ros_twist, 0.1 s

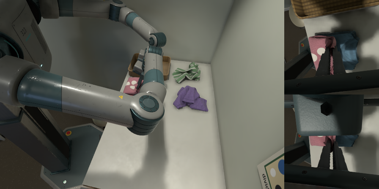R 531 -2 112, -20 22 -95, 79 -54 -30, 7. L 570 85 110, -25 12 -96, 87 -40 -28, 8. Base. Camera 398 -645 772, 15 66 -74, 97 -23 -1

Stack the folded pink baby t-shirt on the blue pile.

right_twist: {linear: {x: 0.033, y: -0.020, z: -0.072}, angular: {x: 0.01, y: 0.04, z: -0.06}}
right_gripper: {position: 0.007}
left_twist: {linear: {x: 0.032, y: -0.021, z: -0.073}, angular: {x: 0.00, y: 0.00, z: 0.00}}
left_gripper: {position: 0.005}
cmd_vel: {linear: {x: 0.000, y: 0.000}, angular: {z: 0.00}}
